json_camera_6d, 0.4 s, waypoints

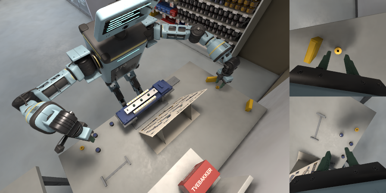R -284 212 658, 7 56 83, -97 -15 18, 45. L 579 -95 1025, 7 55 83, 29 78 -55, 43. Base. Camera 887, -7 -56 -83
{"right": {"position": [-0.284, 0.212, 0.658], "rotation": [-0.220, 0.818, -0.532, -0.973, -0.146, 0.177], "gripper": 0.045}, "left": {"position": [0.579, -0.095, 1.025], "rotation": [0.954, -0.283, 0.103, 0.292, 0.783, -0.550], "gripper": 0.043}, "base": [0.000, 0.000, 0.000]}

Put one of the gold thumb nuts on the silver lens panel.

{"right": {"position": [-0.284, 0.212, 0.658], "rotation": [-0.220, 0.818, -0.532, -0.973, -0.147, 0.177], "gripper": 0.045}, "left": {"position": [0.585, -0.076, 1.056], "rotation": [0.955, -0.280, 0.102, 0.288, 0.784, -0.550], "gripper": 0.043}, "base": [0.000, 0.000, 0.000]}
